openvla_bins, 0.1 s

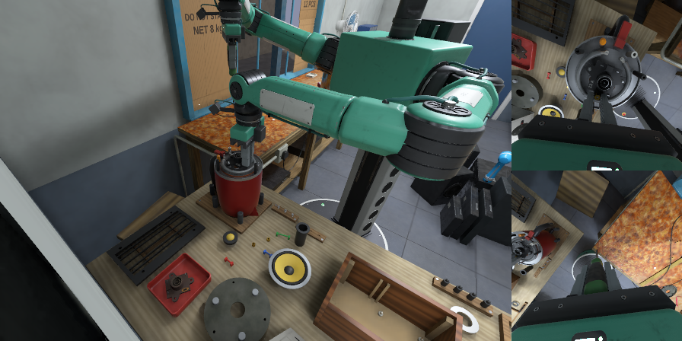R -85 -377 815, -3 79 61, -22 -60 77, 29. L -24 -30 670, -3 79 61, 43 -54 72, 14. Base. Camera 602, 4 -79 -61

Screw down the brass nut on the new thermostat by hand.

128 128 128 128 128 128 0 128 125 126 128 128 128 31 128 128 128
